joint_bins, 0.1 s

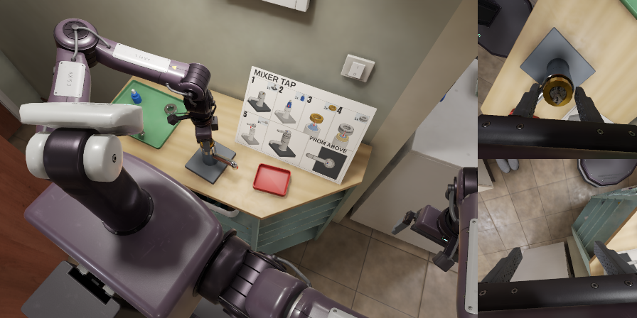R joints 2 118 -4 105 -81 27 106, 379 -484 325, 0 0 -100, 0 100 0, 110. L joints 100 42 -115 113 -71 0 108, 420 167 147, 0 0 -100, 78 62 -1, 53. Torso joints 851. Base. Camera 12 -248 1052, 39 28 -88, 55 -84 -2

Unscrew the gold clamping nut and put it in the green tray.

128 128 128 128 128 129 128 255 134 126 122 129 132 131 90 123 127 128 128 128
